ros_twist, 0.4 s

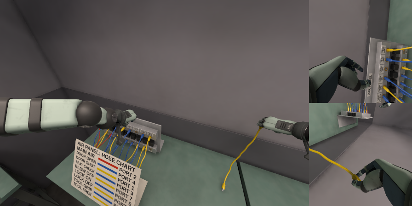R 539 -470 1214, 72 -25 -65, 40 91 9, 4, tips 13 26 104, 14 48 105, 6 38 53, -8 36 47. L 498 178 1202, 35 32 -88, -77 63 -7, 17, tips 12 -19 105, 13 -60 105, 5 -36 62, -8 -34 55. Base. Camera 141 8 1589, 81 9 -58, 11 -99 0

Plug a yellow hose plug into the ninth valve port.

right_twist: {linear: {x: 0.016, y: 0.004, z: 0.123}, angular: {x: -0.05, y: -0.17, z: 0.05}}
right_gripper: {position: 0.000}
right_thumb: {thumb_x: 0.000, thumb_y: 0.000, thumb_z: 0.000}
right_index: {index_x: 0.000, index_y: 0.000, index_z: 0.000}
right_middle: {middle_x: 0.000, middle_y: 0.000, middle_z: 0.000}
right_ring: {ring_x: 0.000, ring_y: 0.000, ring_z: 0.000}
left_twist: {linear: {x: 0.000, y: 0.000, z: 0.000}, angular: {x: 0.00, y: 0.00, z: 0.00}}
left_gripper: {position: 0.017}
left_thumb: {thumb_x: 0.000, thumb_y: 0.000, thumb_z: 0.000}
left_index: {index_x: 0.000, index_y: 0.000, index_z: 0.000}
left_middle: {middle_x: 0.000, middle_y: 0.000, middle_z: 0.000}
left_ring: {ring_x: 0.000, ring_y: 0.000, ring_z: 0.000}
cmd_vel: {linear: {x: 0.000, y: 0.000}, angular: {z: 0.000}}
